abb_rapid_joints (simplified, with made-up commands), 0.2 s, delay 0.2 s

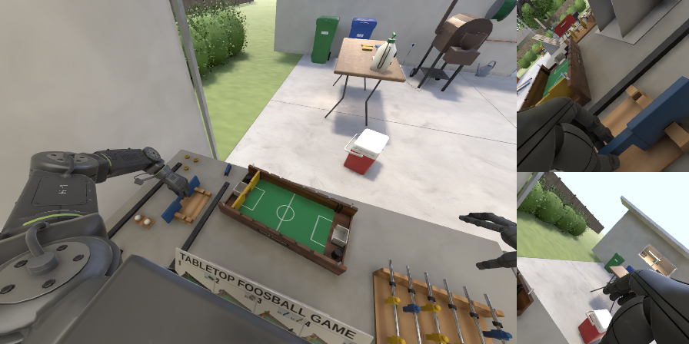R joints 87 108 -100 129 -104 19 -173, 429 -366 294, 38 14 -91, 86 31 41, 81, tips 13 -10 103, 18 89 104, 3 89 105, -11 90 102, -24 88 86. L joints 65 69 -107 55 145 -70 -127, 394 489 57, 0 0 -100, 0 100 0, 7, tips 13 -27 105, 20 -46 106, 5 -47 106, -9 -33 56, -18 -33 50. Torso joints 793. Base. Camera 125 29 681, 62 24 -75, 36 -93 0
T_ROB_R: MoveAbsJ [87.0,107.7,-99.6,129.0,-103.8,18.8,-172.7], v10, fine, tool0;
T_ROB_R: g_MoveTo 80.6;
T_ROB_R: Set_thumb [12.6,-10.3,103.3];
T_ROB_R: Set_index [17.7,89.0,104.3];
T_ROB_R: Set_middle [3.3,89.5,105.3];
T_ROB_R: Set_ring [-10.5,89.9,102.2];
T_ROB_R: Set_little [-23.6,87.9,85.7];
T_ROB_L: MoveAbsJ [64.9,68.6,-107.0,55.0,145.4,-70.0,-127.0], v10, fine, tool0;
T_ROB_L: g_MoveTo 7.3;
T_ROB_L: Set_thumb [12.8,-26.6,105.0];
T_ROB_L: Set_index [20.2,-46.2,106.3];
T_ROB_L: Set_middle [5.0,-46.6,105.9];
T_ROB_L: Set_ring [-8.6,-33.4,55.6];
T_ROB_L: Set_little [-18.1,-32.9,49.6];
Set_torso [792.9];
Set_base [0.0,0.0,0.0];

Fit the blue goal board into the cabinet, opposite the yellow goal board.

T_ROB_R: MoveAbsJ [87.0,107.8,-99.5,129.0,-103.5,18.8,-172.9], v10, fine, tool0;
T_ROB_L: MoveAbsJ [70.7,73.0,-107.6,61.5,141.5,-71.3,-122.2], v150, fine, tool0;
T_ROB_L: g_MoveTo 0.0;
T_ROB_L: Set_thumb [14.8,-47.1,98.0];
T_ROB_L: Set_index [18.2,-35.9,102.1];
T_ROB_L: Set_middle [5.1,-39.5,101.6];
T_ROB_L: Set_ring [-8.6,-33.4,52.6];
T_ROB_L: Set_little [-17.1,-32.9,47.6];
Set_base [0.2,0.1,0.0];
